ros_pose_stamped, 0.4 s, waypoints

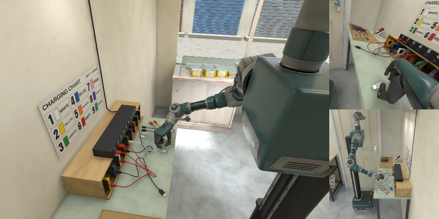R 356 -323 31, -2 38 -93, 68 68 26, 13, tips 17 27 106, 17 67 108, 6 43 74, -10 40 66, -22 39 59. Base. Camera 285 386 731, 8 -84 -54, -99 -12 3
pose: {position: {x: 0.3557, y: -0.3228, z: 0.0310}, orientation: {x: -0.357, y: -0.914, z: -0.174, w: 0.081}}
gripper: {position: 0.0134}
thumb: {thumb_x: 0.0174, thumb_y: 0.0267, thumb_z: 0.1061}
index: {index_x: 0.0174, index_y: 0.0667, index_z: 0.1080}
middle: {middle_x: 0.0064, middle_y: 0.0435, middle_z: 0.0744}
ring: {ring_x: -0.0100, ring_y: 0.0403, ring_z: 0.0663}
little: {little_x: -0.0217, little_y: 0.0390, little_z: 0.0591}
base: {forward: 0.0000, left: 0.0000, turn_left: 0.000}

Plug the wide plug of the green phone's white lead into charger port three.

pose: {position: {x: 0.3570, y: -0.3226, z: 0.0262}, orientation: {x: -0.150, y: -0.971, z: -0.056, w: 0.179}}
gripper: {position: 0.0127}
thumb: {thumb_x: 0.0174, thumb_y: 0.0265, thumb_z: 0.1062}
index: {index_x: 0.0174, index_y: 0.0661, index_z: 0.1072}
middle: {middle_x: 0.0063, middle_y: 0.0438, middle_z: 0.0743}
ring: {ring_x: -0.0100, ring_y: 0.0400, ring_z: 0.0657}
little: {little_x: -0.0215, little_y: 0.0390, little_z: 0.0591}
base: {forward: 0.0003, left: 0.0000, turn_left: 0.000}
